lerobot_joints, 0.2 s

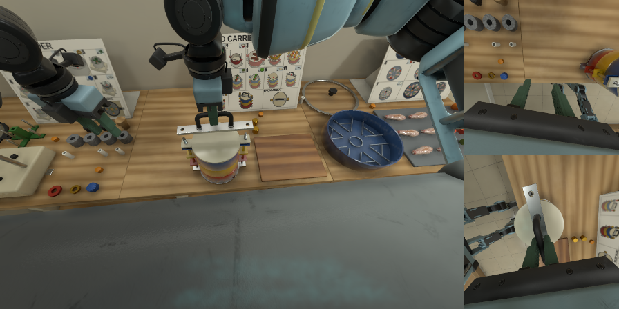R joints 128 12 -95 98 106 -86 -5, 424 12 265, 0 0 -100, 100 0 0, 11. L joints 111 60 -81 115 94 -98 42, 437 293 233, 0 0 -100, -24 -97 0, 43. Torso joints 451. Base. Head -6 60. Camera 153 -6 548, 49 -5 -87, -10 -99 0
{"right_j1.pos": 128.4, "right_j2.pos": 12.0, "right_j3.pos": -95.0, "right_j4.pos": 97.9, "right_j5.pos": 106.4, "right_j6.pos": -86.4, "right_j7.pos": -5.1, "right_grip.pos": 10, "left_j1.pos": 111.3, "left_j2.pos": 60.2, "left_j3.pos": -80.7, "left_j4.pos": 115.3, "left_j5.pos": 94.3, "left_j6.pos": -98.4, "left_j7.pos": 41.6, "left_grip.pos": 39, "t1.pos": 451.1, "forward.pos": 0.0, "left.pos": 0.0, "turn_left.pos": 0.0, "pan.pos": -5.8, "tilt.pos": 60.2}

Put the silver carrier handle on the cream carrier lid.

{"right_j1.pos": 128.7, "right_j2.pos": 11.6, "right_j3.pos": -96.4, "right_j4.pos": 99.6, "right_j5.pos": 106.0, "right_j6.pos": -84.4, "right_j7.pos": -3.1, "right_grip.pos": 0, "left_j1.pos": 111.7, "left_j2.pos": 60.2, "left_j3.pos": -80.4, "left_j4.pos": 115.4, "left_j5.pos": 94.5, "left_j6.pos": -98.7, "left_j7.pos": 41.8, "left_grip.pos": 39, "t1.pos": 449.4, "forward.pos": 0.0, "left.pos": 0.0, "turn_left.pos": 0.0, "pan.pos": -5.7, "tilt.pos": 60.2}
